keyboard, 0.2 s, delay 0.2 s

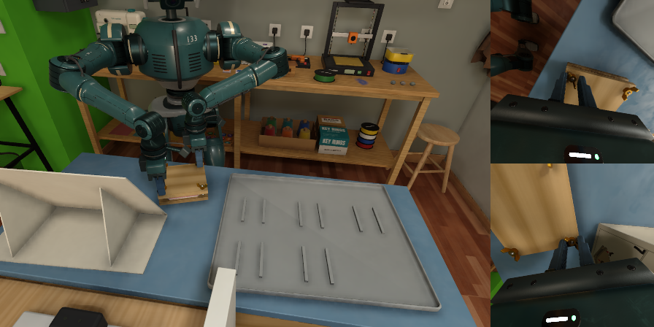R -236 563 638, 0 100 -2, 23 -2 -97, 21. L -142 563 780, 1 100 0, 24 0 -97, 22. Base. Camera 620, 2 59 81, 100 -3 0

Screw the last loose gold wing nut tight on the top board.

R> x10 L> x11
